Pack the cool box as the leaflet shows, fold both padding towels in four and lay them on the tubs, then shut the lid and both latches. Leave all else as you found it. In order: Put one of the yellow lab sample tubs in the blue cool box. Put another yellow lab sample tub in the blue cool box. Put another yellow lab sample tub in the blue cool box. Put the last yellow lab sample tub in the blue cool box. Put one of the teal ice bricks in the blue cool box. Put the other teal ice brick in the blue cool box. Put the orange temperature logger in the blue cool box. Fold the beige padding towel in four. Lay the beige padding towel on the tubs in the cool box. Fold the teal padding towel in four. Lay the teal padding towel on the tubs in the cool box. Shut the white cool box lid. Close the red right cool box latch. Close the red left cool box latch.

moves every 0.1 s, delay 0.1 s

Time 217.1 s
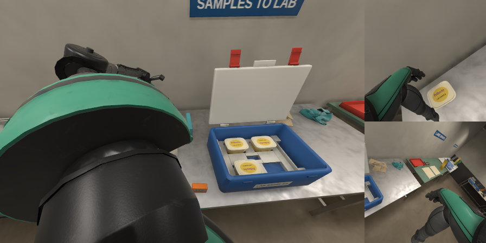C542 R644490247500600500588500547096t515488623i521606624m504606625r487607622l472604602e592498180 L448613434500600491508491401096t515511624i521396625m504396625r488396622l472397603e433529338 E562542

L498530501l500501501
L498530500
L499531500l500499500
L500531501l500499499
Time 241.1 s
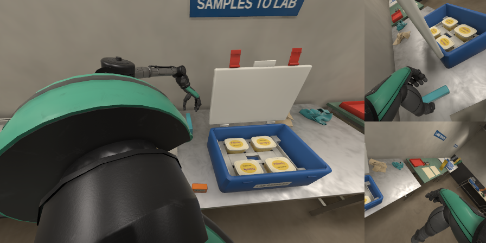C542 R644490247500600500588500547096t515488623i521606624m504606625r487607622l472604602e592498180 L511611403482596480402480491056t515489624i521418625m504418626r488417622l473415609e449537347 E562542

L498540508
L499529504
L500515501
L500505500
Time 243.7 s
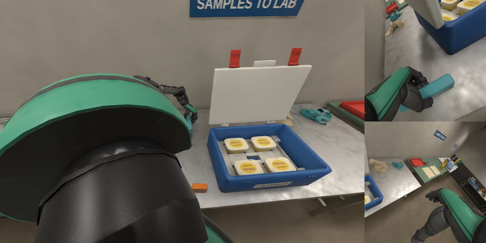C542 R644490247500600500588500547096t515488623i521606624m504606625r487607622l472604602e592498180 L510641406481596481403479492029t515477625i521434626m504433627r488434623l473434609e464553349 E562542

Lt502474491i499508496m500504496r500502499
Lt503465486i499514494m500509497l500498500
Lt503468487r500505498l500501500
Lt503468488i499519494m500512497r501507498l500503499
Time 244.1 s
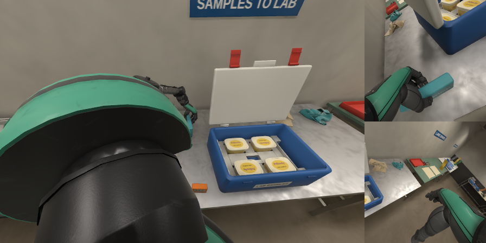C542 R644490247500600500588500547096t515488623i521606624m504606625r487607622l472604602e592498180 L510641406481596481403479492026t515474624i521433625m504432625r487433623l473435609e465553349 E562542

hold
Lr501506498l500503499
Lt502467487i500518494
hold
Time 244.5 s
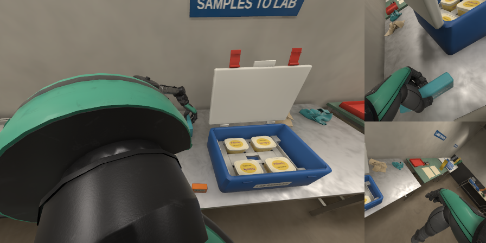C542 R644490247500600500588500547096t515488623i521606624m504606625r487607622l472604602e592498180 L510641406481596481403479492026t516474624i520433625m503433625r488434622l472437609e465553349 E562542

hold
L500496500
L499492500
L499486500
L500481500
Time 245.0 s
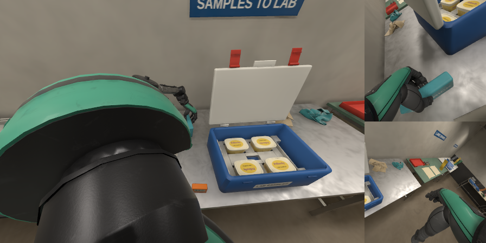C542 R644490247500600500588500547096t515488623i521606624m504606625r487607622l472604602e592498180 L510640406481596481403479492026t516474624i521433625m503433625r488434622l472437609e464552349 E562542

L501478500t500468487i500519494m501511496r500504499l501501500
L501479500
L500483500
L500487501
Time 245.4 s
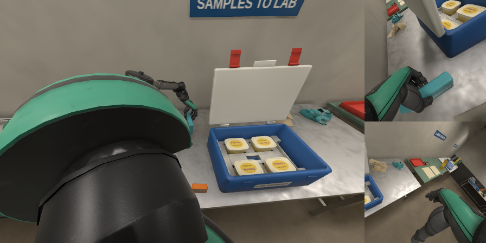C542 R644490247500600500588500547096t515488623i521606624m504606625r487607622l472604602e592498180 L510633406481596481403479492026t516474624i521433626m503433626r488434622l473437609e460548349 E562542

hold
L500496500
hold
hold
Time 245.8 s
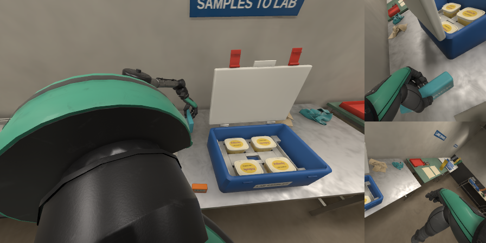C542 R644490247500600500588500547096t515488623i521606624m504606625r487607622l472604602e592498180 L510630406481596481403479492026t516474624i521433626m503433626r487434622l473437609e459547349 E562542

Lt499468488l500501500
hold
hold
L501488499
L501477498
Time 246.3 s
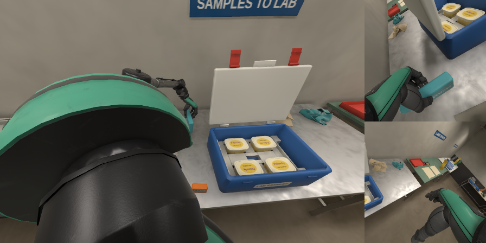C542 R644490247500600500588500547096t515488623i521606624m504606625r487607622l472604602e592498180 L510630406481596481403479492026t516474624i521433626m503433626r487434622l472437609e459547349 E562542

L500463497
L499455494
L501453487
L502459478
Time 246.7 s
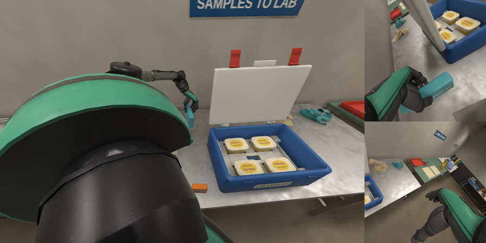C542 R644490247500600500588500547096t515488623i521606624m504606625r487607622l472604602e592498180 L510615405481596481403479492026t516474624i521433626m503433626r487434622l472437609e453541348 E562542

L504468466t498468487m501512495
L505475458e470482487
L506481454e472487485
L506485453e476488485
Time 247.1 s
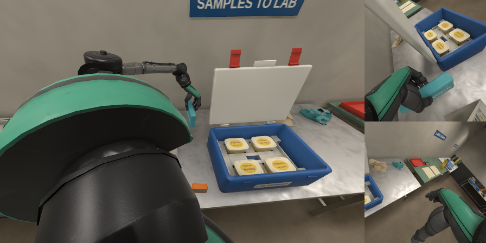C542 R644490247500600500588500547096t515488623i521606624m504606625r487607622l472604602e592498180 L512603390481596482403479492026t515474624i521433626m504433625r487434622l472437609e441532344 E562542

L506489452
L506491452
L506493453
L507495452499500501500
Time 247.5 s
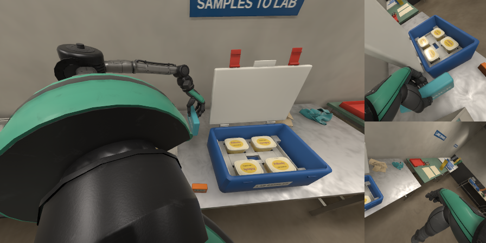C542 R644490247500600500588500547096t515488623i521606624m504606625r487607622l472604602e592498180 L514599371481596481403479492026t515474624i521433625m504433625r487434622l472437609e432527338 E562542

L511498452499500502500
L517499453499500503500
L523499455499500503500
L528499458499500503500
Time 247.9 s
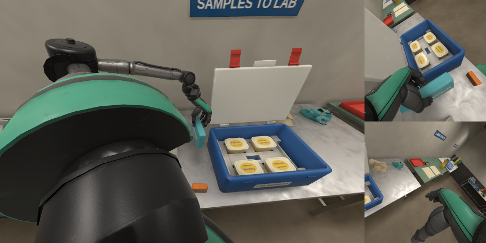C542 R644490247500600500588500547096t515488623i521606624m504606625r487607622l472604602e592498180 L520599352478596481403476492026t515474624i521434625m504434625r487434622l472437609e430524335 E562542

L533499465499500504500
L537499473499500505500
L542501483500500506500
L545505490500500507500
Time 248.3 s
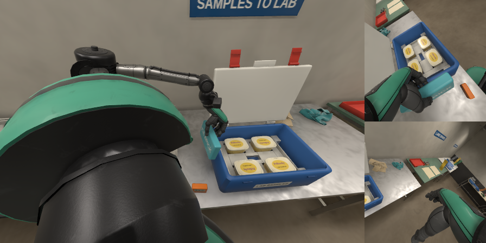C542 R644490247500600500588500547096t515488623i521606624m504606625r487607622l472604602e592498180 L533599338471594480405469492026t515474624i521434625m504434625r487434622l472437609e439529342 E562542

L547509495499500507500
L545515497499500507500e556530513
L533527500500500505500e542521507
L519537501e525515502
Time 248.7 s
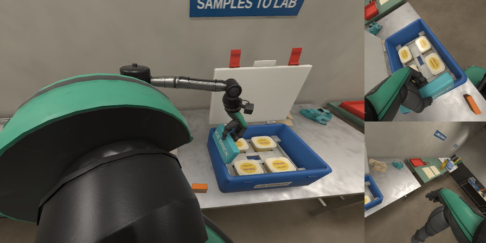C542 R644490247500600500588500547096t515488623i521606624m504606625r487607622l472604602e592498180 L551604336462590478409460493026t515474624i521433626m504434625r487434622l472437609e460543350 E562542

L505540502e511514499
L495538501t504468488i499518494m501510497r500504499
L488530500
Ll501503499
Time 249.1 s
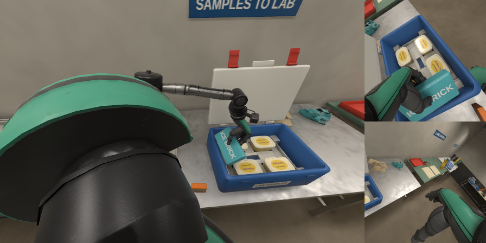C542 R644491247500600501588500547096t515488623i521606624m504606625r487607622l472604602e591498180 L557614338462590479409460492027t517473623i521430626m504433625r487434622l472433609e469549351 E562542

hold
hold
Lm500512496l500502500
hold
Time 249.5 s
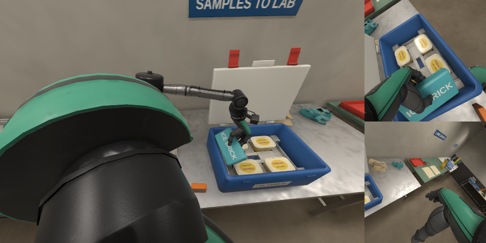C542 R644491247499600500588500547096t515488623i521606624m504606625r487607622l472604602e591498180 L558614338462590479409459493027t518472622i521428626m504432626r487434622l473432609e470549351 E562542

L483516499
L485514499
L487512500
L491508500500500500500
L496504500
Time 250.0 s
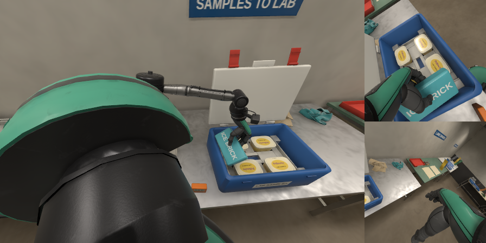C542 R644491247500600500588500547096t515488623i521606624m504606625r487607622l472604602e591498180 L558614338461590479409459493027t518471622i521428626m504432626r487434622l473432609e470549351 E562542

L500500500
L504496501
L506494501
L506494501t501468487i499521494m500510496l500502500
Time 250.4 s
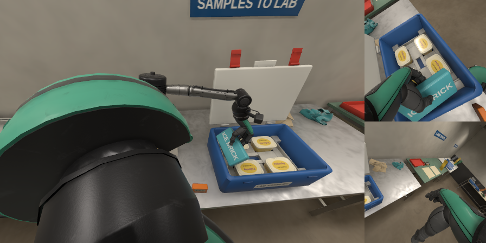C542 R644490247500600500588500547096t515488623i521606624m504606625r487607622l472604602e592498180 L560613337461589479409458493026t517473624i521430626m504433626r487435622l473434609e473550350 E562542

L503495500
hold
hold
hold
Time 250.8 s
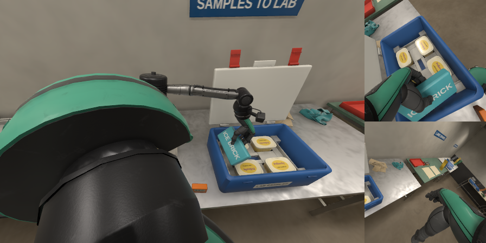C542 R644490247500600500588500547096t515488623i521606624m504606625r487607622l472604602e591498180 L561612338461590479409459493026t517473624i520431626m503434625r487436621l473435609e474550351 E562542

hold
L499490500500501498500
L498480499500502495500
L495472498500504490500
L489471497499505487500t503467486i500519494m501509497l500501500
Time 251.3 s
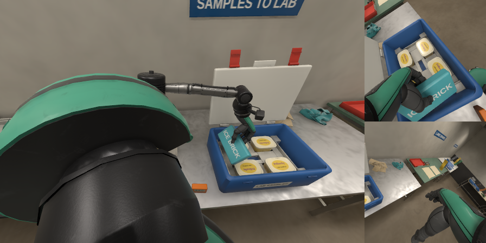C542 R644490247500600500588500547096t515488623i521606624m504606625r487607622l472604602e591498180 L561609338464591479408462494026t517473624i520431626m503434625r487436621l473436609e471549351 E562542

L477479497498505485500
L466489496498504484500
L458496496498503485500
L455498496498503486500
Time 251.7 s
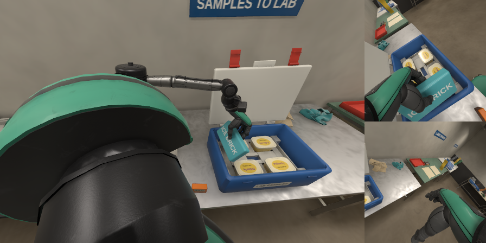C542 R644490247500600500588500547096t515488623i521606624m504606625r487607622l472604602e592498180 L554601336483596480402482501026t518473624i521431626m504434626r487436621l473436609e454540349 E562542

L455500495498503487500
L455500495499503488500e457468470
L454499495499503487500e456476464
L455499496498503486500
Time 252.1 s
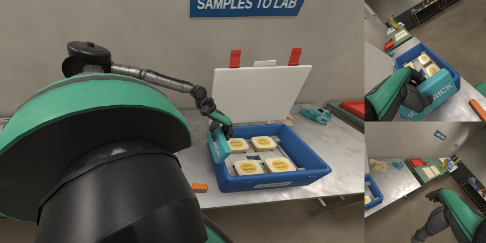C542 R644490247500600500588500547096t515488623i521606624m504606625r487607622l472604602e592498180 L536601334500598479400502505026t518473624i521431626m504434626r487436621l473436609e434525338 E562542

L459508496499501488500
L465518496499501490500
L473529496500501492500
L481536498500500493500
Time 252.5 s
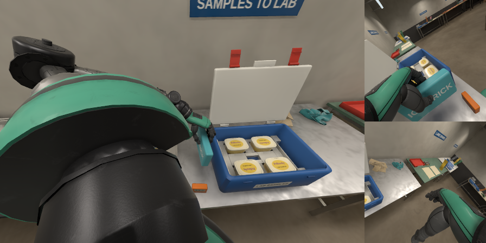C542 R644490247500600500588500547096t515488623i521606624m504606625r487607622l472604602e592498180 L520604333518596478402520507026t518473624i521431626m504434626r487436621l473436609e419523324 E562542

L489541499500500495500
L495542500500500497500
L497542499501501498500
L497541498
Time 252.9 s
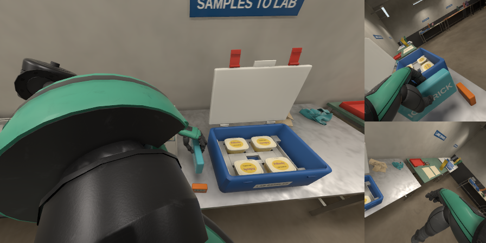C542 R644490247500600500588500547096t515488623i521606624m504606625r487607622l472604602e592498180 L515621332526594478404528507026t518473624i521431626m504434626r487436621l473436609e417534323 E562542

L498533498
L499523499
L499511500t501466485m500508497r500502500l500502500
hold
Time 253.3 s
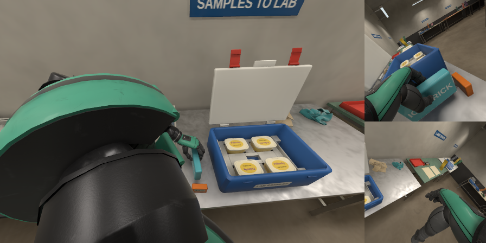C542 R644490247500600500588500547096t515488623i521606624m504606625r487607622l472604602e592498180 L515635332526594478405529508026t518473624i521431626m504434626r487436621l473436609e420542326 E562542

L500498500
hold
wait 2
L500500500
L500501501
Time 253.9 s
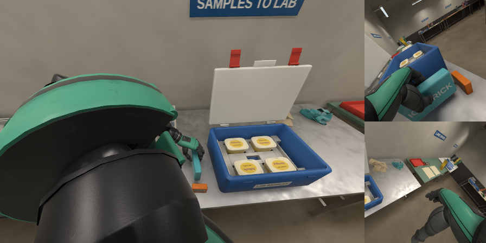C542 R644490247500600500588500547096t515488623i521606624m504606625r487607622l472604602e592498180 L514636332526594478404528508026t518473624i521431626m503434626r487436622l472437609e420543326 E562542

L500503502501500499500
L500504503
L499504503502500499500e503500503
L499503502e504497505
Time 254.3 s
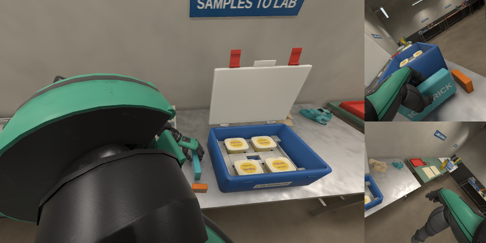C542 R644490247500600500588500547096t515488623i521606624m504606625r487607622l472604602e592498180 L514638333527594479405529508026t518473624i521431626m503434626r487436622l472437609e421545326 E562542

L499504501e505497506
L499504501e505497506
Le504496505
hold
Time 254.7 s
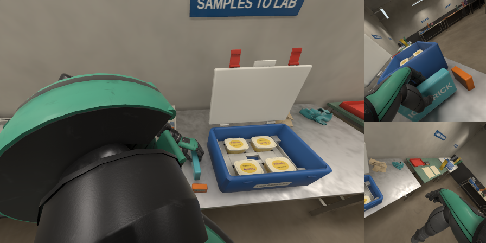C542 R644490247500600500588500547096t515488623i521606624m504606625r487607622l472604602e592498180 L514640333527594480405529509026t518473624i521431626m503434626r487436622l472437609e423544329 E562542

hold
L500498500
hold
hold
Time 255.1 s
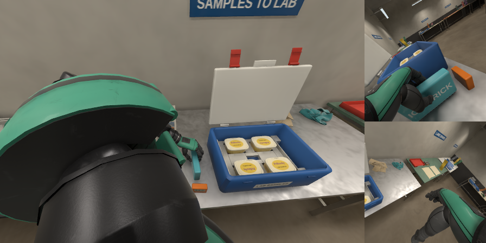C542 R644490247500600500588500547096t515488623i521606624m504606625r487607622l472604602e592498180 L514640333527594480405529509026t518473624i521431626m503434626r487436622l472437609e423543329 E562542

hold
L500499500501500500500
R500501499 L500500500
hold
R500502499 L500501500
R500503500e500503500 L500502500e500502500
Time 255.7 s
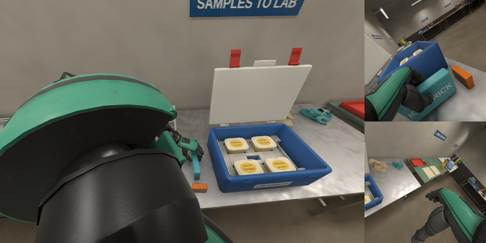C542 R644490247500600500588500547096t515488623i521606624m504606625r487607622l472604602e592498180 L514640334527594481405529509026t518473624i521431626m503434626r487436622l472437609e423543329 E562542

R500504500e500504501 L500502500e500504500
R500504500e500505501 L499503499t500466485m501507498r500503499e499505499
R500503499e500504500 L500503499e499505499
R500504499e500504500 L500503500e500505499
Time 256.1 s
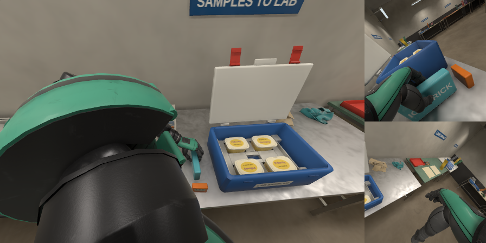C542 R644490247500600500588500547096t515488623i521606624m504606625r487607622l472604602e592498179 L514640333527594481405529509026t518473624i521431626m504434626r487436622l472437609e423543329 E562542

R500505499e500505500 L500503500e500505500
R500505499e500505500 L499503500e500505499
R500504499e501505500 L500504500e500506499
R500504500e501505500 L499505500e500506499
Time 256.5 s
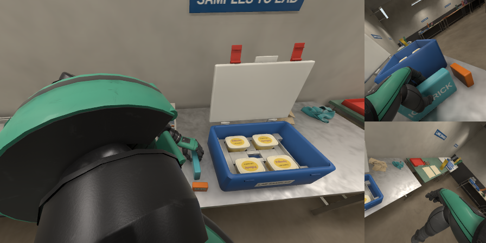C543 R644490247500600500588500547096t515488623i521606624m504606625r487607622l472604602e591498179 L514640333527594481405529509026t518472624i521430626m504433626r487436622l472437610e422543329 E562542

R500499500e500499500 L499498500e500499500
hold
hold
hold
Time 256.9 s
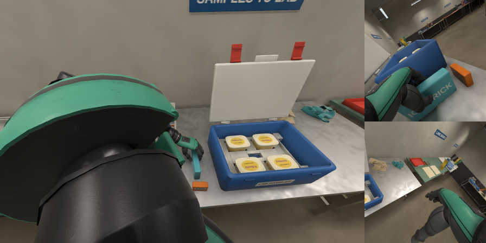C543 R644490247500600500588500547096t515488623i521606624m504606625r487607622l472604602e591498179 L513639333527594481405529509026t518472623i521430626m504433626r487436622l472436610e422542328 E562542

Lm500508497l501503499
L500500499t499476492i500514497m500506499r501502500l501502500
Lt500493498i500504499m500502499r500501500l500501500
L500500500t500501500i500499500m500499500r500499500l500499500
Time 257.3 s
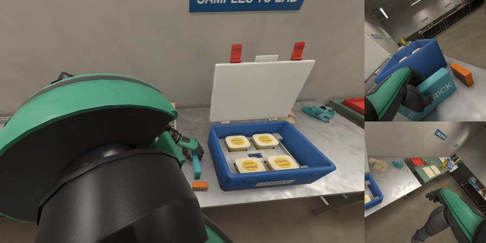C543 R644490247500600500588500547096t515488623i521606624m504606625r487607622l472604602e591498179 L514639333527594481405529509026t518472623i520430626m504433626r487436622l472437609e422543329 E562542

Lt500501500i500499500m500498500r500498500l500498500
Lt500501500i500498500m500498500r500497500l500497500
Lt500502500i500498500m500497500r500497500l500497500
Lt499507500i500494500m500494500r500492500l500492500
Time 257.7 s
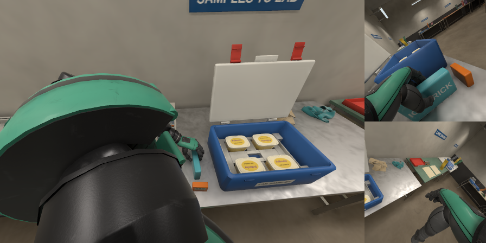C543 R644490247500600500588500547096t515488623i521606624m504606625r487607622l472604602e591498179 L514639333527594481405529509031t518475624i520427626m504431626r487433622l472434610e422543329 E562542

Lt498512500i500490499m500490499r500487499l500485500
Lt497512500m500490499r501487499
Li500496499l501490499
Lt498503500l501495499
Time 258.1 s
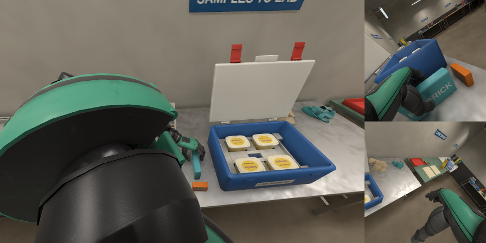C543 R644490247500600500588500547096t515488623i521606624m504606625r487607622l472604602e591498179 L514639333527594481405529509052t516486624i521418625m504420625r487420621l472420610e422543329 E562542

Li500501500
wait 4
L500498499501499501500
L500496499502497503500
L500494499502495506500e498491499
